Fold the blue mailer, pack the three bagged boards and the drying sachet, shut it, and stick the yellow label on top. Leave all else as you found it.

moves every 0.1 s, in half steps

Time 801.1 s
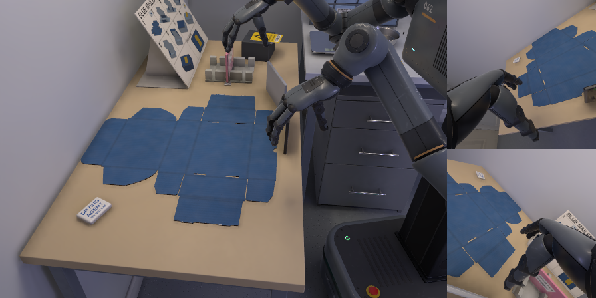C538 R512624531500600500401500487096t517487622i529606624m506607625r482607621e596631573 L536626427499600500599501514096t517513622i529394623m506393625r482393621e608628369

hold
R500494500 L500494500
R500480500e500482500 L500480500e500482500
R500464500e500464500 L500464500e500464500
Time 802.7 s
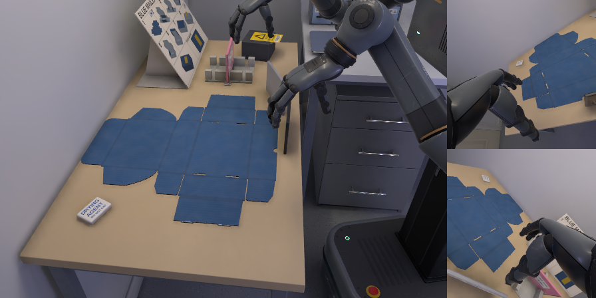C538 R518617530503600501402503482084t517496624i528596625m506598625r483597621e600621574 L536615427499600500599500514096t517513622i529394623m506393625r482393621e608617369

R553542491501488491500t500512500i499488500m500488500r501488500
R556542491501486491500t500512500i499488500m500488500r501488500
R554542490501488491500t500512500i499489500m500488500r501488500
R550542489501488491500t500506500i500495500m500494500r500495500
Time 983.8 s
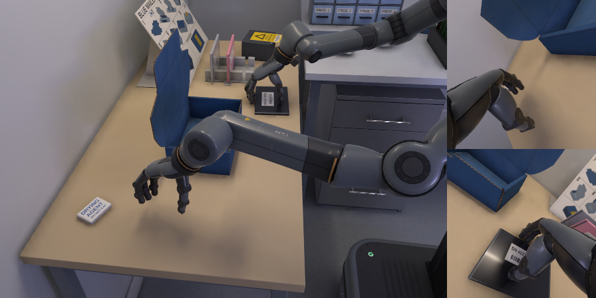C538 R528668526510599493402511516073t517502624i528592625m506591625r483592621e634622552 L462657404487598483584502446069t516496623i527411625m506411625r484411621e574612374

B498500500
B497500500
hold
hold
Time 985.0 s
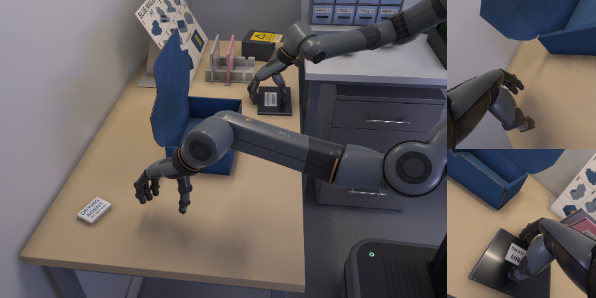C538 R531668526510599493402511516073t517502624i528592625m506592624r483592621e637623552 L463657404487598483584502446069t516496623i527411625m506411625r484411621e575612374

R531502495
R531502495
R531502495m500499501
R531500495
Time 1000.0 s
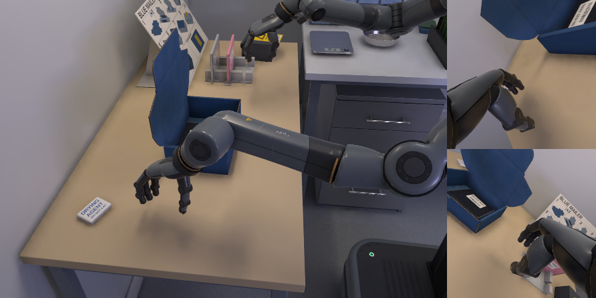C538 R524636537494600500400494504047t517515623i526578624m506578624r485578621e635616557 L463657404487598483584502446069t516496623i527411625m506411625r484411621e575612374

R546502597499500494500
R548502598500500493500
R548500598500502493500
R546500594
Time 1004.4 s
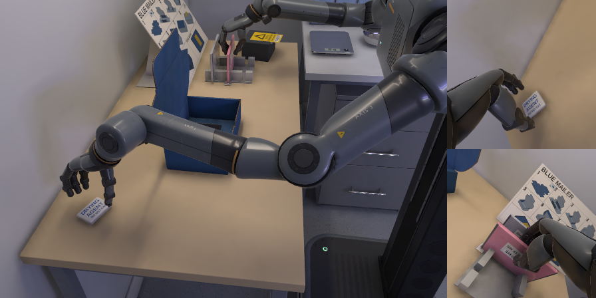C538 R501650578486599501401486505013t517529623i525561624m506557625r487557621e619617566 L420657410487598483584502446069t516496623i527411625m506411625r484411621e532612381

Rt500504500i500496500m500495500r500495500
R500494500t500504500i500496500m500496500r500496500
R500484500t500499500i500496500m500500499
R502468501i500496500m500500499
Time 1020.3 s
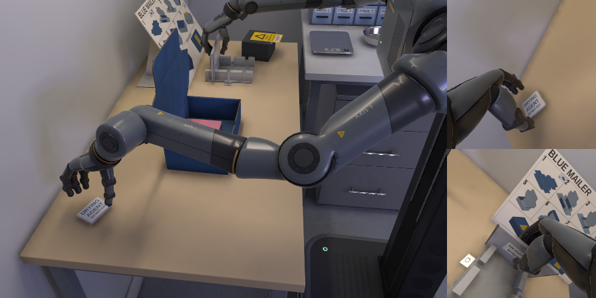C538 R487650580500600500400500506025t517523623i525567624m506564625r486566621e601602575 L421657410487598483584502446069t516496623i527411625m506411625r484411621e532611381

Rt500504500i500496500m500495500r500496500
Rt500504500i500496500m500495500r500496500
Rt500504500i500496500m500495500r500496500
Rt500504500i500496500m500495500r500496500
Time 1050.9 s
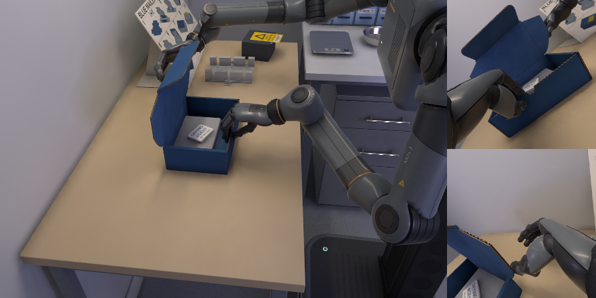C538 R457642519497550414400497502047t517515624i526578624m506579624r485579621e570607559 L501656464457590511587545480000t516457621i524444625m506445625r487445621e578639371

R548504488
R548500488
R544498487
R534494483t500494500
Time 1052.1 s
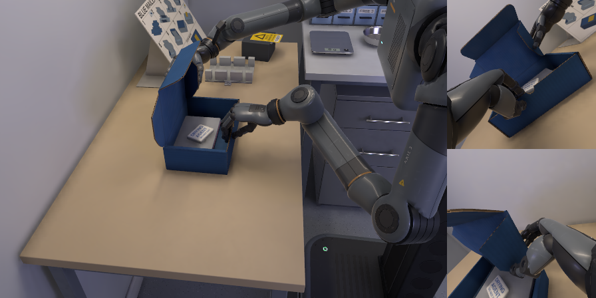C538 R465639502490550414400497509052t516510624i526578624m506579624r485579621e579604567 L501656464457590511587545480000t516457621i524444625m506445625r487445621e578639371

R491500489t503503500
Rt502504500
hold
Rt502504500
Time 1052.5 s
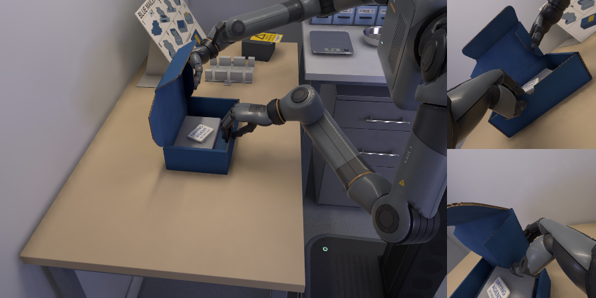C538 R465639500489550414401497511050t517512623i526578624m506579624r485579621e578604567 L501656464457590511587545480000t516457621i524444625m506445625r487445621e578639371

Rt501500500i500495500m500495500r500495500
R495502497t500499500
R496504495500504500500t500499500m500495500r500495500
R496504492500506500500i500496500m500495500r501494500
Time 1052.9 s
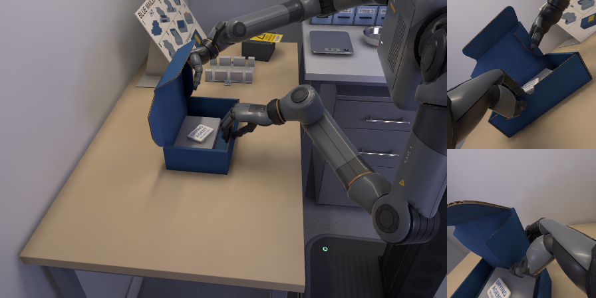C538 R464639500488550414401497512046t517511623i526574624m506574624r485574621e578604567 L501656464457590511587545480000t516457621i524444625m506445625r487445621e578639371

R496504492498508499500t500501500i500496500m500495500r501494500
R496504492498508499500i500496500m500495500r501494500
R497504493500508500500i500496500m500495500r501494500
R496502492500508500500i500496500m500495500r501494500e507512497
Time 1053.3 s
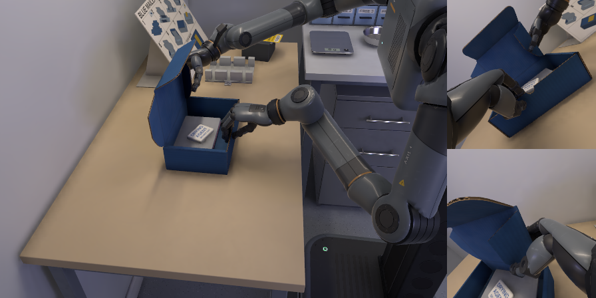C538 R464639498483550415402497518040t516511623i525569624m506567625r486566621e579605567 L501656464457590511587545480000t516457621i524444625m506445625r487445621e578639371

R496502492500508500500i500496500m500495500r501494500e507520493
R496502495500510500500i500496500m500495500r501494499e513530489
R496502495500510500500i500496500m500495500r501494499e513534485
R496502495500508500500i500496500m500495500r501494500
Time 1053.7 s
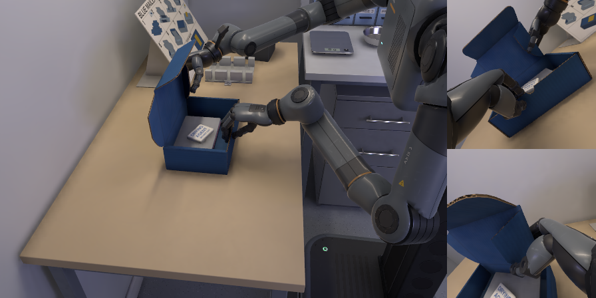C538 R464639497478550416403497524034t516511623i525564624m506561625r486559621e582610565 L501656464457590511587545480000t516457621i524444625m506445625r487445621e578639371

R496502495500508500500i500496500m500495500r500499500
R496504495498508499500i500496500m500495500r500501500
R496502495497508500500i500496500m500500499r500501499
R499502494500506500500i500496500m500501499
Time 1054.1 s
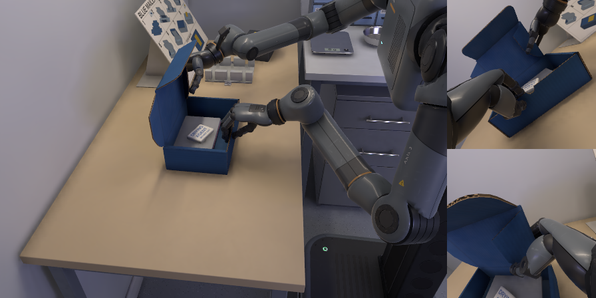C538 R464639496473550417404497530031t516511623i525559625m506558625r486560621e584616561 L501656464457590511587545480000t516457621i524444625m506445625r487445621e578639371

R501502496500504500500i500496500
R498502499500504500500
R498502499498504499500t502518499i500494498m500496499r500498499
R498502496t503531494i499488494m500493497r500497499
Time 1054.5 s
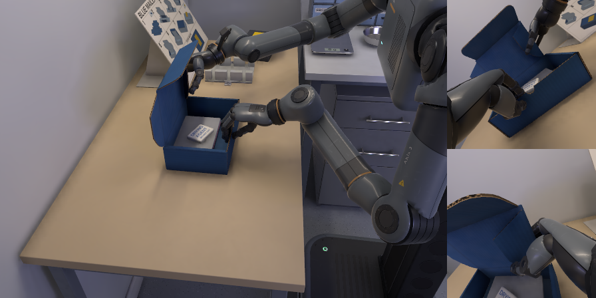C538 R464639496471549418405498532022t516518623i524556624m506558624r486560621e585619559 L501656464457590511587545480000t516457621i524444625m506445625r487445621e578639371

R497502498500502500500t504539490i499483492m500490496r500495498
Rt502526492i499485493m500491496
Rt502522493i499483493m500488496
Rt502522492i498481492m500487495
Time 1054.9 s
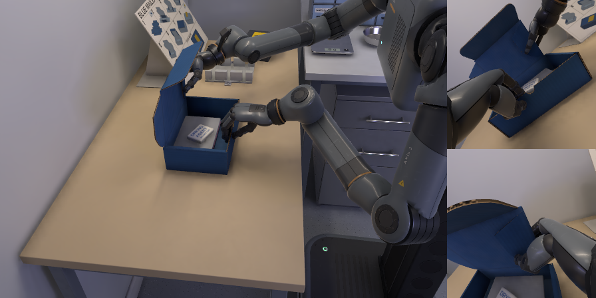C538 R464639496470549418405497533005t517531622i524551623m506553623r487557620e586620559 L501656464457590511587545480000t516457621i524444625m506445625r487445621e578639371

Rt502524491i498480492m500486495
Rt503526490i498480491m500486494 L497502500500500500500
hold
Lr500505498
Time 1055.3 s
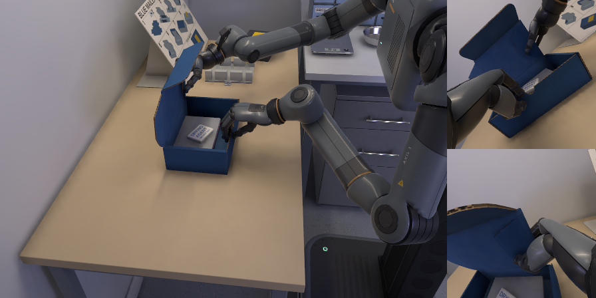C538 R464639496470549418405497533004t516529622i524549624m506551624r487556619e586620559 L501656464457590511587544480000t516458621i524444625m506445625r487445621e578639371

hold
L500500500
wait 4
R500504500t501514496i499491496m500494497 Lt502486495i499510497m500505498r500503499
R502504501500498500500t500501500i500499500m500499500 Lt500499500i500501500m500501500r500501500
R502504504500496500500t500499500i500501500m500501500r500501500 Lt500501500i500499500m500499500r500499500
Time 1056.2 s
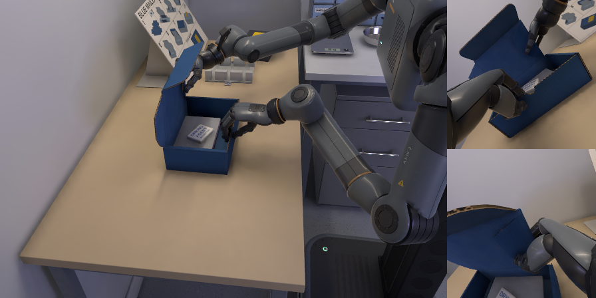C538 R464639496471549418405497532006t516528623i524549624m506552625r487556619e586619559 L501656464457590511587544480000t516459622i524444625m506444625r487444622e578639372

R501504508501496498500t500499500i500501500m500501500r500502500 Lt500501499i500499499m500498499r500498500
R501504508501496498500t500499499i500502499m500502499r500503500 Lt500502499i500498499m500498499r500498499
R503502510500496500500t500498499i500502499m500502499r500503500 Lt500502500i500498500m500497500r500497500
R503500510500494500500t500493500i501513501m500512500r499509501 Lt500511501i501491500m500491500r499492500
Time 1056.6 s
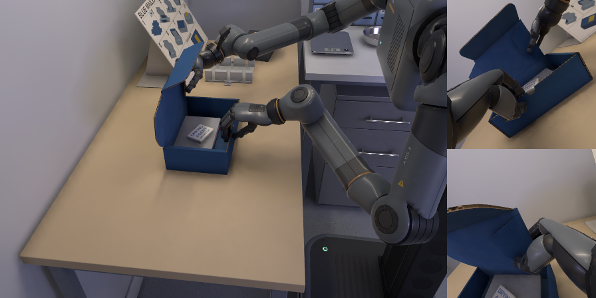C538 R464639497474550417404498529013t516525622i524553624m506555625r486559619e585615562 L501656463457590511587544480003t516461621i525441625m506442625r486442621e579639372

R502498511500494500500t501490501i502518500m500520500r499511501 Lt500520502i501487500m500487500r499486500
R504498522503492500500t501491501i502519499m500516499r499510501 L500506500498500499500t500522502i502484500m500487500r498483499
R508500533503490500500t501494501i501510500m500507500 L498504499i501488500m500487500
R509498546503490500500i500502500m500499500 L497472500500500497500r499493500
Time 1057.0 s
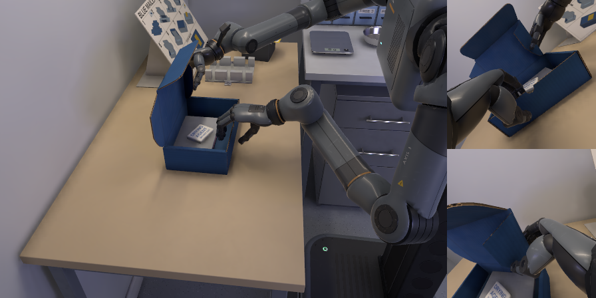C538 R465639502479551416403497523043t517513624i526573624m506573624r485570620e583605568 L501657463457590510588544480041t516483623i526425625m506426625r485424621e578639372

R512496555506490499500i500498501e497428532 L494438501500500493500t501502500r500497500
R516490560511488498500t500503500e511456523 L489430502501500481500i500499500
R525486557518488496500t500505500e522472518 L482436502501502471500
R535484554526488494500t500507500e526460521 L477446498504504466500
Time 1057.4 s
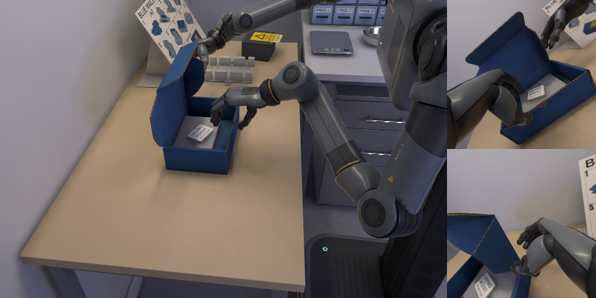C538 R469637515486557419401497515039t517515624i526571625m506571624r485571620e585594574 L499644464469595511592532480047t517485623i526422625m506421625r485422621e572640377

R541480546532490496500t500506500 L474454489507506466500
R545484520537494500500t500506500 L465466463515508472500
R548492488539496501500 L456476434524508477500
R551496463538500502500 L452484416531508481500
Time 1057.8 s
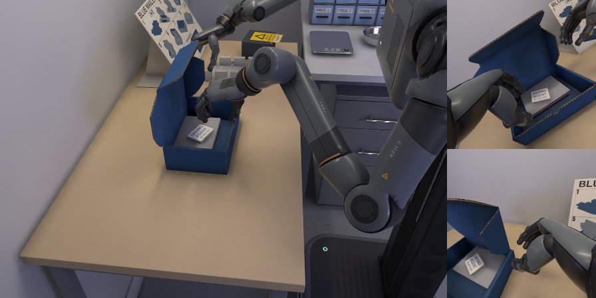C538 R479635521490577437401495509032t517522624i526571625m506571624r485571620e592583578 L492636457491597523596514476047t517485623i526422625m506421625r485421621e567638377

R551498450538502502500 L450488415533506482500
R548498446536502504500 L459490431527506487500
R547500448537502507500 L469492451519504491500
R547502448536504508500 L484496474
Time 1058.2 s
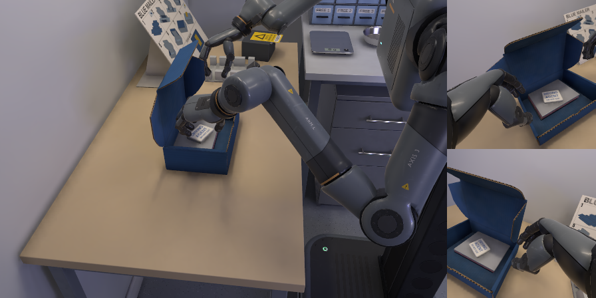C538 R490635510487591461401489509031t517523624i526571625m506571624r485571620e595587579 L483634442503591542596509474047t517485623i526422625m506421625r485421621e570636370

R548504443535504510500 L496498492503500500500
R544510435533506516500
R541518426529506521500
R540520420527508524500
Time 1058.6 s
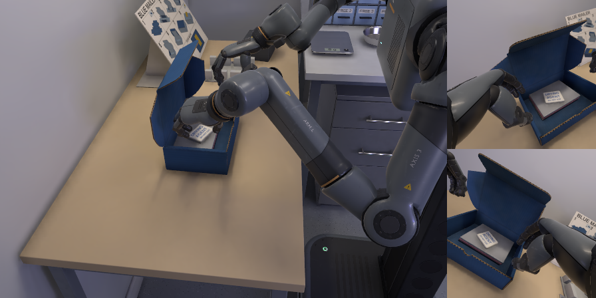C538 R499638497474596485404476510031t517523624i526571625m506571624r485571620e592600574 L483633441503590543596509474047t517485623i526422625m506421625r485421621e571636370

R537522421526508526500e464584444
R526530425521506522500e462574440
R513540433517506517500e465564438
R498554454512504511500e478546452
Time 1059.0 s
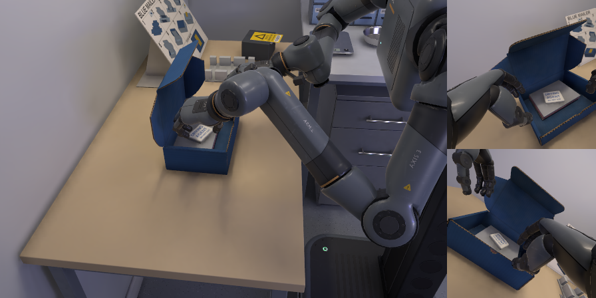C538 R505644482458591503410458510031t517523624i526571625m506571624r485571620e584617561 L483633441503590543596509474047t517485623i526422625m506421625r485421621e570636370

R487564473e491526471
R490558490e500516486
R496540499e505508496
R499520502
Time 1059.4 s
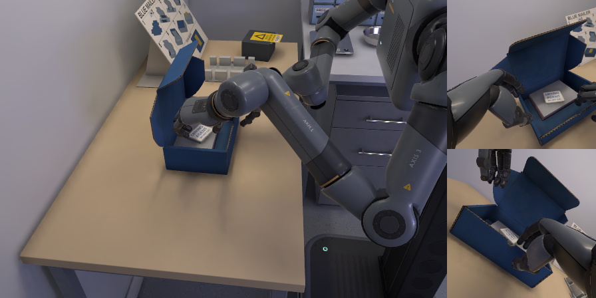C538 R503655478457590505411456510031t517523624i526571625m506571624r485571620e583621556 L483634441503590543596509474047t517485623i526422625m506421625r485421621e571636370

hold
hold
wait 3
R503498500
R503496500
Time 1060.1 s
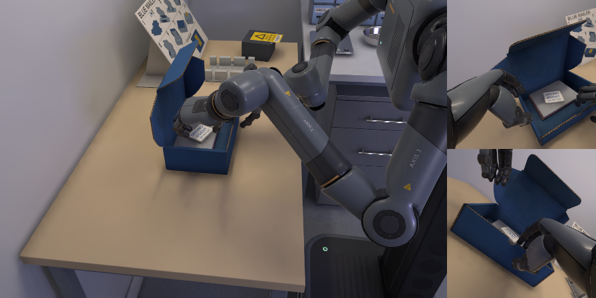C538 R503656479457590505410456510031t517523624i526571625m506571624r485571620e583621556 L483633441503590543596509474047t517485623i526422625m506421625r485421621e571636370

R502498501
hold
hold
Rt500503500i500497500m500498500r500499500 L494498488505500496500
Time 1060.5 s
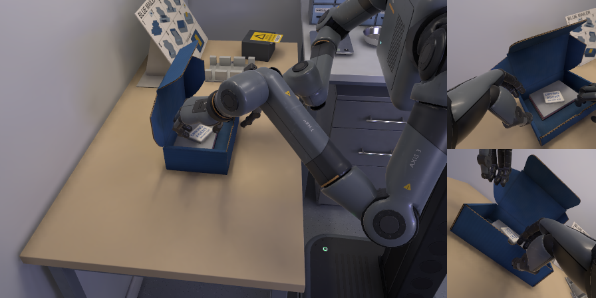C538 R503656479457590505410456510031t517523624i526571625m506570624r485571620e584621557 L483633441504590543596509474047t517485623i526422625m506421625r485421621e571636370

Rt500505500i499495500m500495500r500496500 L486496475509502494500
Rt500505500i499495500 L476496461514502490500
Rt500505500i499494500m500495500r500496500 L471494452518502488500
R500502500t500505500i499494500m500495500r500496500 L466492448521502488500
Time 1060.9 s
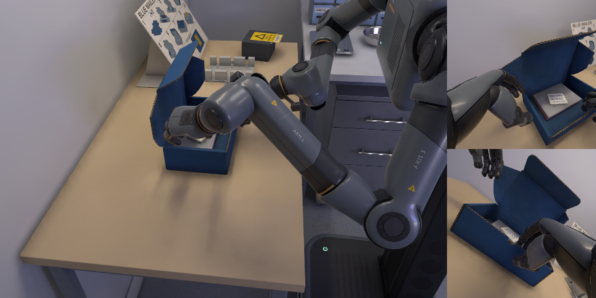C538 R503656479457590505410456510020t517528624i525565625m506565624r486567620e584621557 L478632434510585552596505473047t517485623i526422625m506421625r485421621e570635368

Rt500505500i499494500m500495500r500496500 L466492448521504488500
R500502500t500505500i499494500m500495500r500496500 L468492448520504490500
Rt499505500i499494500m500495500r500496500 L467494449520502490500
Rt499505500i499493500m500495500r500496500 L464496462520502490500
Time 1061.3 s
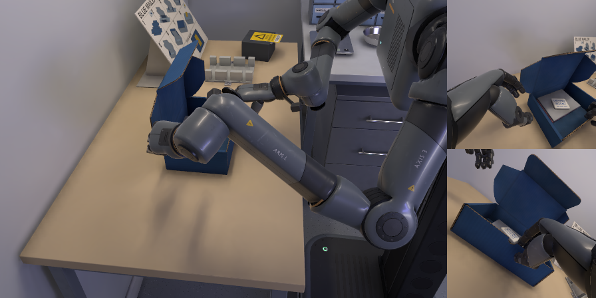C538 R503656479457590505411456510007t517535624i524558626m506558625r486561621e584621556 L470630422519573565596501471047t517485623i526422625m506421625r485421621e566633367

Rt500505500i500499499m500495500r500496500 L457500477517502493500
R500502500t500506500i500500499m500495500r500496500 L451504497515500496500
Rt500501499i500499499m500497500r500496500 L446508510514498498500
R502502501t502512495i499488497m500497498r501491500 L444510516512500497500
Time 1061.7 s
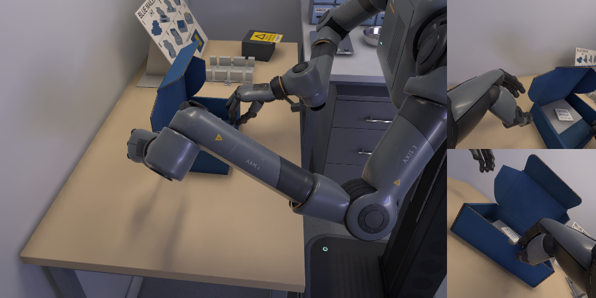C538 R503656479457590505410456509002t516538624i524557625m506555625r487557621e584621556 L461631421522565572596501470047t517485623i526422625m506421625r485421621e558630370

Rt503524489i498481493m500494495 L444510519512500497500
R500502500t505532483i498478490m500491494r500495498 L446510518513498499500
R500502500t505531484r501493497 L446510518513498499500
R500502500m500492496 L444508516513498499500
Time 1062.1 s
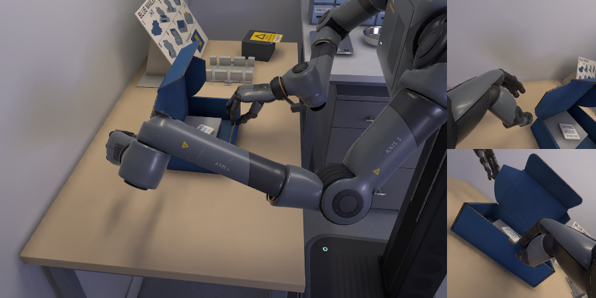C538 R503657479457590505410457509000t516540623i524554625m506554624r487554622e584621556 L447633426524556579595502470047t517485623i526422625m506421625r485421621e548626376

Rt505529485r500494497 L446510518513500499500
R500504500r501493497 L456508513511500498500
R500508500 L469506509507498497500
R500514500 L484502506503498500500
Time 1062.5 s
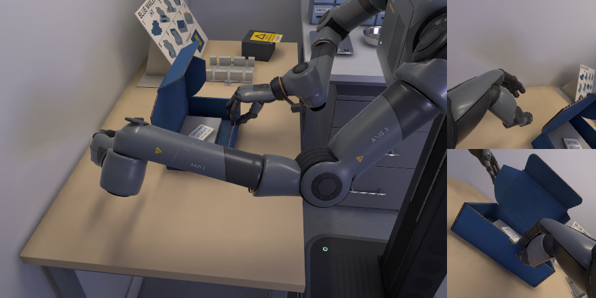C538 R503657479457590505411456509000t516541622i524554625m506554624r487554622e584621556 L439634429524550583595503470047t517485623i526422625m506421625r485421621e540621381

R500520500
R499524502500500500500
R499528502
hold
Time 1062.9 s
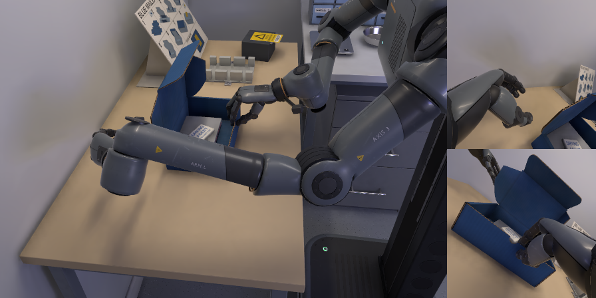C538 R503657479455589504411455509000t516542622i524555625m506555624r487555622e584622556 L439634429524550583596503471047t517485623i526422625m506421625r485421621e539620381

L496504499
hold
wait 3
L494504501
L491506499
